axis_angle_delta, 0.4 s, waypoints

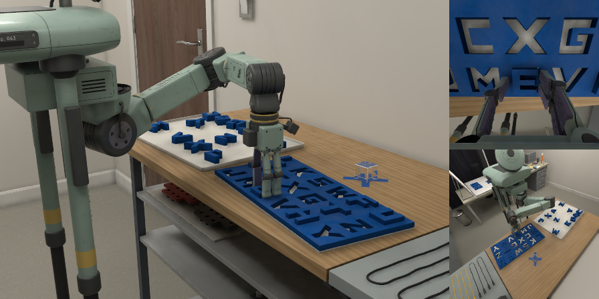R 488 -294 37, 0 0 -100, -11 -99 0, 56. Base. Camera -225 -1324 517, 49 82 -30, 86 -52 -2

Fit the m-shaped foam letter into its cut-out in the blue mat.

position: 0.0 0.2 1.6
